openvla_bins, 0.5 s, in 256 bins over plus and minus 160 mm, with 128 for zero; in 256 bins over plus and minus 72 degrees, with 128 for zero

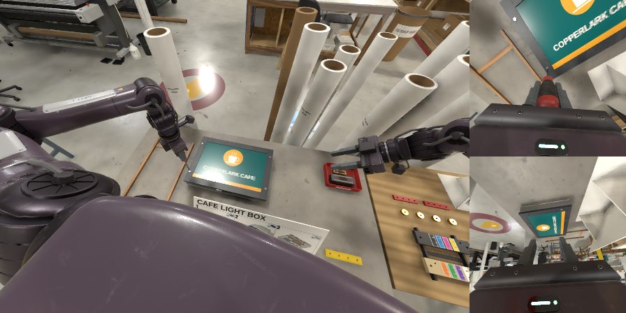R 351 13 546, -67 20 71, -31 80 -52, 47. L -224 -8 657, 0 54 84, 62 66 -42, 29. Base. Head 23 57. Camera 1643, 0 -54 -84

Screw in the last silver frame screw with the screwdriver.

128 128 128 128 128 128 108 128 128 129 128 74 44 1 128 128 128 128 128
